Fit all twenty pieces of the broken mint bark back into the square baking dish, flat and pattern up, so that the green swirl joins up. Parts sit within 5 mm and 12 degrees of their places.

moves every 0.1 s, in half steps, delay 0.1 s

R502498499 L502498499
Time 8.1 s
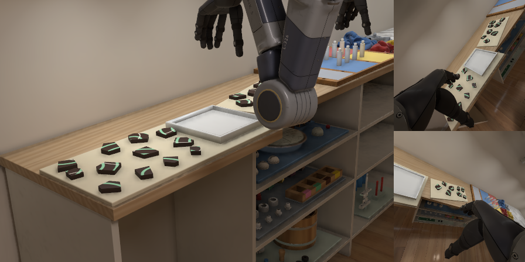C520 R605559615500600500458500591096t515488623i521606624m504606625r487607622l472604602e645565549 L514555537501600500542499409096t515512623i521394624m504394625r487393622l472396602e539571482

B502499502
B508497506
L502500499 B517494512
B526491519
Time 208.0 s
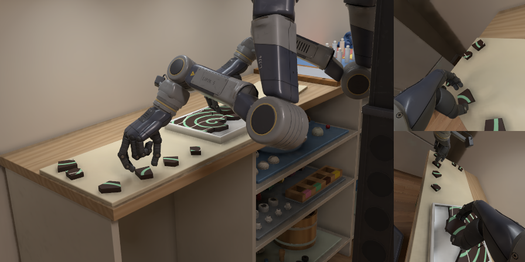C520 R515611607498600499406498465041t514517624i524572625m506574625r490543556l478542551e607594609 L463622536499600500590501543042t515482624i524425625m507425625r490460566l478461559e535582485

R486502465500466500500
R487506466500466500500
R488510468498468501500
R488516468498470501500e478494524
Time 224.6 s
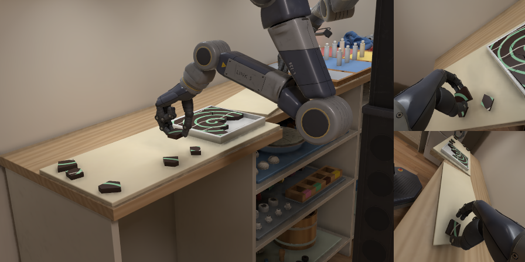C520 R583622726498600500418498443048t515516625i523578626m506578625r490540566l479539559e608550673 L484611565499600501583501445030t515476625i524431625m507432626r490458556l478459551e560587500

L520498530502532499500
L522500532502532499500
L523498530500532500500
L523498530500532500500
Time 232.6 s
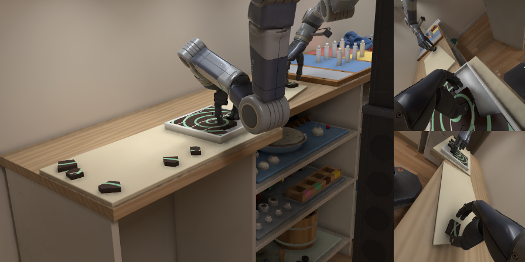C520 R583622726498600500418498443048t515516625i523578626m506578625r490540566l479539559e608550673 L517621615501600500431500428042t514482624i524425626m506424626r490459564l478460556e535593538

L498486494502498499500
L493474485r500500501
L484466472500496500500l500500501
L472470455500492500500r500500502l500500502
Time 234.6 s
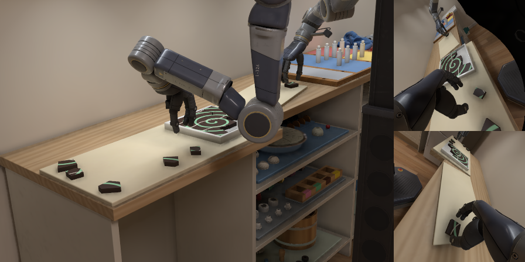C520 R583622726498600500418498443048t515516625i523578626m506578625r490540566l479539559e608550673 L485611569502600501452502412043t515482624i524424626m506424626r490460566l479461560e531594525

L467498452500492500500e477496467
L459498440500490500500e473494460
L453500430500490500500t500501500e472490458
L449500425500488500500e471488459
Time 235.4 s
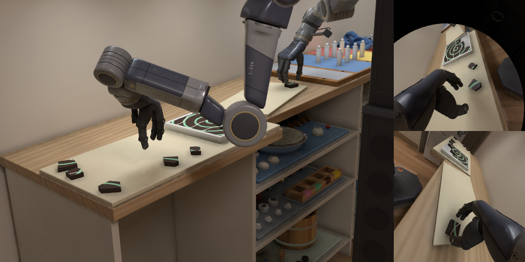C520 R583622726498600500418498443048t515516625i523578626m506578625r490540566l479539559e608550673 L465611542502600502466502406044t515483624i524424626m506424626r490460566l479461560e519589508

L453506427500488500500e476474444
L455508428498488501500e477476457
L457512434498490501500
L461516441500490500500
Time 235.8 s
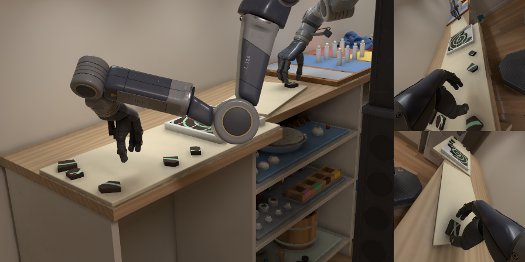C520 R583622726498600500418498443048t515516625i523578626m506578625r490540566l479539559e608550673 L454613527502600501475502403044t515483624i524424626m506423626r490460566l479461560e514584499

L467524452500492500500
L478534468
L489536483498498501500
L496526495
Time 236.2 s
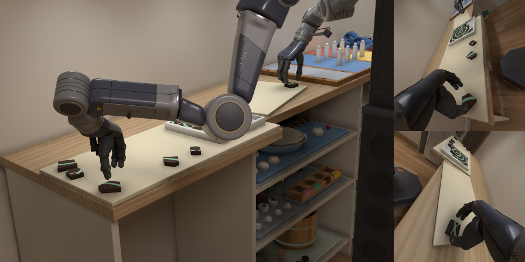C520 R583622726498600500418499443048t515516625i523578626m506578625r490540566l479539559e608550673 L448619518503600502480502402044t515483624i524424626m506423626r490460566l479461560e511582496

L502514499
L502504499
hold
hold
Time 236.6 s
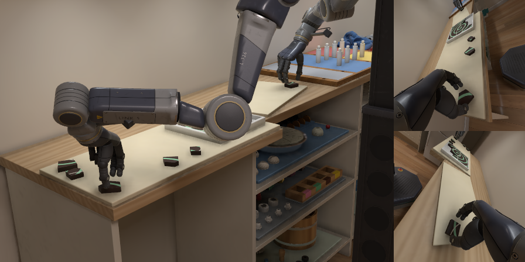C520 R583622726498600500418499443048t515516625i523578626m506578625r490540566l479539559e608550673 L447622518502600501480502402044t515483624i524424626m506423626r490460566l479461560e512583497

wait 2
L502504499501500502500
L503508500
L503512500500502500500
L501516502
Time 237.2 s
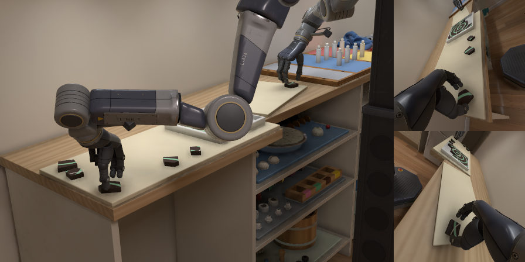C520 R583622726498600500418499443048t515516625i523578626m506578625r490540566l479539559e608550673 L448624518502600501479502402044t515483624i524424626m506423626r490460566l479461560e512583497

L500514500
L502510499
L502506499
hold
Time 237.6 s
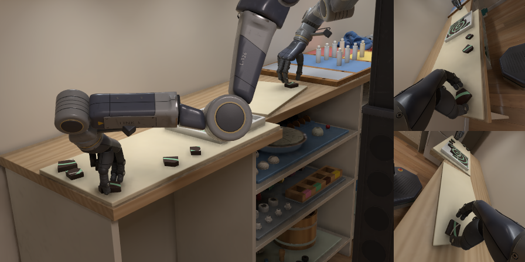C520 R583622726498600500418499443048t515516625i523578626m506578625r490540566l479539559e608550673 L447626518502600501479502402044t515483624i524424626m506423626r490460566l479461560e512583497

hold
Lt500495500i500506500m500506500
hold
Lt500495500i500507500m500506500
Lt500495500i500507500m500506500
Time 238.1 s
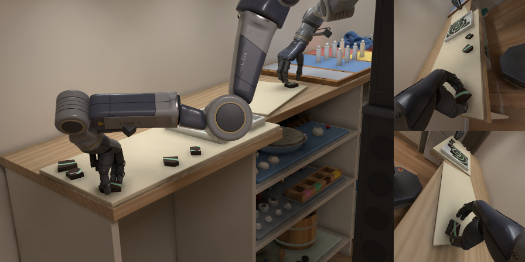C520 R583622726498600500418499443048t515516625i523578626m506578625r490540566l479539559e608550673 L448626518502600501479502402035t515479625i524430626m506429626r490460566l479461560e512583497

Lt500501500i500504500m500506500
Lt500497499i500503499m500502499
Lt501491498i499503498m500502498r500500498l500500498
Lt501488498m500502498r500500497
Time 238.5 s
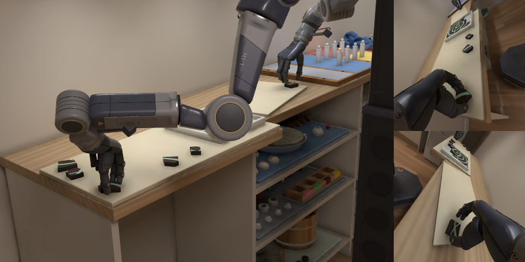C520 R583622726498600500418499443048t515516625i523578626m506578625r490540566l479539559e608550673 L448626518502600501479502402033t515480624i524432625m506431626r490459566l479461559e512583497

Li500504499m500504498l501500497
Lr500500497
Lr500500497l501499498
Lt501491499i499505499l500500498
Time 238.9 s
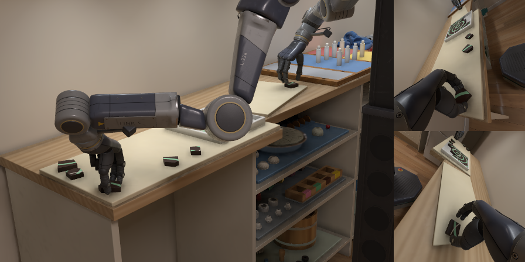C520 R583622726498600500418499443048t515516625i523578626m506578625r490540566l479539559e608550673 L448626518502600501479502402032t515479624i524432625m507431625r490460562l479460556e512583497

Lr500500497l500500498
hold
Lr500500497l500499498
hold
hold
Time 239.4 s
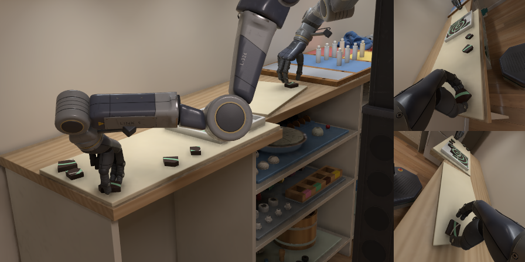C520 R583622726498600500418499443048t515516625i523578626m506578625r490540566l479539559e608550673 L448626518502600501479502402032t515479624i524432625m507431625r491460558l479459553e512583497

L500494497m499504499r499499498l500499498
L500486500
L503470503
L508458509501502502500m500504499r500498499
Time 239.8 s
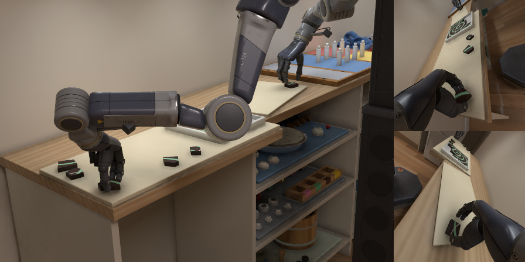C520 R583622726498600500418499443048t515516625i523578626m506578625r490540566l479539559e608550673 L447623518502600501479502402032t515479625i524432625m506431625r490459556l478458551e512583497

L521458524501506502500
L534462540500510500500
L543470553499512498500e517512514
L547480562500512500500e520514517
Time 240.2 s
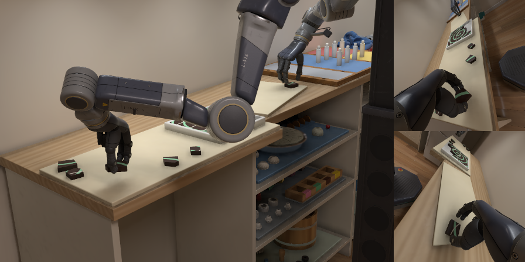C520 R583622726498600500418499443048t515516625i523578626m506578625r490540566l479539559e608550673 L454615527501600501473501404032t515479625i524432625m506431625r490457556l478458551e514585500

L550484565500514500500e522514513
L551486567502514499500e519510510
L551490569502514499500e519512516
L552494571502516499500e517510514
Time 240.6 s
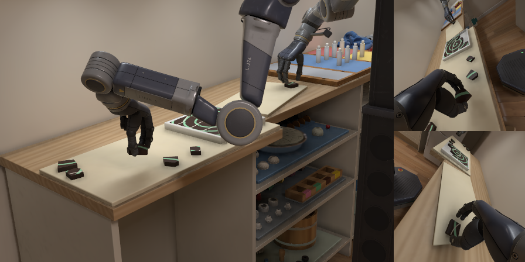C520 R583622726498600500418499443048t515516625i523578626m506578625r490540566l479539559e608550673 L465612542501600501462501407032t515479625i524432625m506431625r490457556l478458551e520588503

L557496573502516499500e516508510
L559498573500516500500e517508517
L558496574500516500500e512510524
L556494575502516499500e505508522
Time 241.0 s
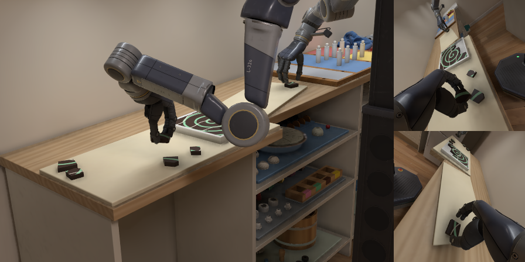C520 R583622726498600500418499443048t515516625i523578626m506578625r490540566l479539559e608550673 L478611559501600500451501413032t515479625i524432625m506431625r490457556l478458551e523590507

L555496574502516499500e501506520
L555498571501516502500e499504517
L555500571501516502500
L557500573502516499500
